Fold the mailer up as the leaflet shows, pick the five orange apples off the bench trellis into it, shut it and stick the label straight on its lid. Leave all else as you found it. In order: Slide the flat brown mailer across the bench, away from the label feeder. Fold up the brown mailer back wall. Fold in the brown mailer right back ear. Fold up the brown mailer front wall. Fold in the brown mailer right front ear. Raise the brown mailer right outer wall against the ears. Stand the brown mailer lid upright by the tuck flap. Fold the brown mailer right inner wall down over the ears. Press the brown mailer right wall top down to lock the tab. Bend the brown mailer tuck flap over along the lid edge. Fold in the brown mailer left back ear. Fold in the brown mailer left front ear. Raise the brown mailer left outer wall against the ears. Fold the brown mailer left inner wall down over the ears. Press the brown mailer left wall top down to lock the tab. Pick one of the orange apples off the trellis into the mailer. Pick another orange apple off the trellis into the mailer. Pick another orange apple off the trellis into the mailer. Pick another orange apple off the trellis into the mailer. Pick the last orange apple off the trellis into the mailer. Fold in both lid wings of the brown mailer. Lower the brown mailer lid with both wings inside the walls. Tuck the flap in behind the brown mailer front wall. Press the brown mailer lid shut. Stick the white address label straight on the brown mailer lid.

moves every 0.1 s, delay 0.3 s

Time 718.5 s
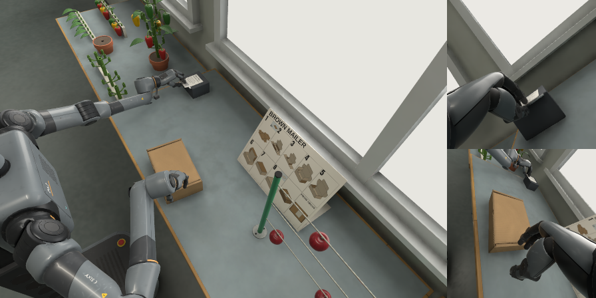C553 R458735378498599490522510597048t516514624i526579625m506579624r485579621e453679269 L448751554559571539441570461003t517464624i524445625m506445625r487448621e361711456

Lt502478491i499508495m500506497
L500502500500500500500t502480492
L500502500t503483494i499510496m500507497r500503499
L500500500
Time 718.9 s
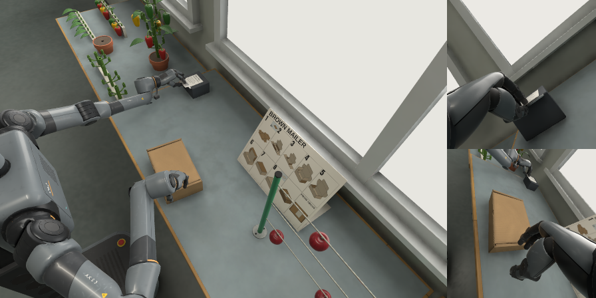C553 R458735378498599490522510597048t516514624i526579625m506579624r485579621e453679269 L448751554559571539441571461000t517461623i524446624m506445624r487448621e361711456

L500499500
Li499510496r500504498
L500500499
hold
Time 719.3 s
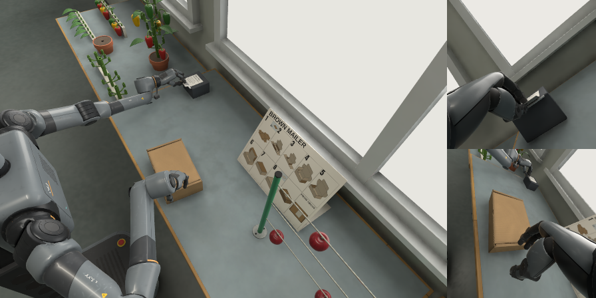C553 R458735378498599490522510597048t516514624i526579625m506579624r485579621e453679269 L448750554559571539441571462000t517459623i524446624m506446624r487448621e360712457

hold
R500505507 L500492500
R500511515 L501483500
R499517522500499500500 L501478500t503485494r500501500
